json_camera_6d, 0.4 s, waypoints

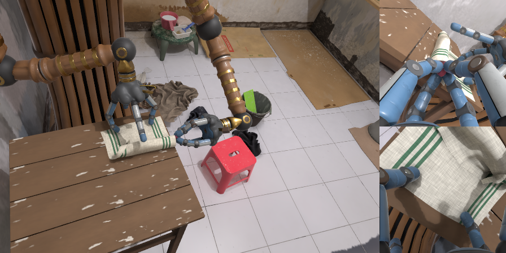R -215 -8 1005, 2 87 49, -91 21 -35, 110, tips 0 -65 179, 144 0 159, 0 65 179, -146 0 158. L -39 40 989, -91 22 -35, 13 -66 -74, 13, tips 0 16 177, 13 0 179, -1 -17 176, -10 0 180. Camera 1540, 15 -62 -77
{"right": {"position": [-0.215, -0.008, 1.005], "rotation": [0.407, 0.437, -0.802, -0.913, 0.212, -0.348], "gripper": 0.110, "thumb": [0.000, -0.065, 0.179], "index": [0.144, 0.000, 0.159], "middle": [0.000, 0.065, 0.179], "ring": [-0.146, 0.000, 0.158]}, "left": {"position": [-0.039, 0.040, 0.989], "rotation": [0.389, 0.723, -0.572, 0.125, -0.656, -0.744], "gripper": 0.013, "thumb": [0.000, 0.016, 0.177], "index": [0.013, 0.000, 0.179], "middle": [-0.001, -0.017, 0.176], "ring": [-0.010, 0.000, 0.180]}}

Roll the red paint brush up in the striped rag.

{"right": {"position": [-0.216, -0.007, 1.006], "rotation": [0.405, 0.439, -0.802, -0.914, 0.213, -0.345], "gripper": 0.111, "thumb": [0.000, -0.065, 0.179], "index": [0.146, 0.000, 0.158], "middle": [-0.003, 0.066, 0.179], "ring": [-0.146, 0.000, 0.158]}, "left": {"position": [-0.040, 0.036, 0.990], "rotation": [0.408, 0.523, -0.748, 0.020, -0.824, -0.566], "gripper": 0.000, "thumb": [0.000, -0.003, 0.165], "index": [-0.021, 0.000, 0.154], "middle": [0.000, 0.011, 0.158], "ring": [0.025, 0.000, 0.153]}}
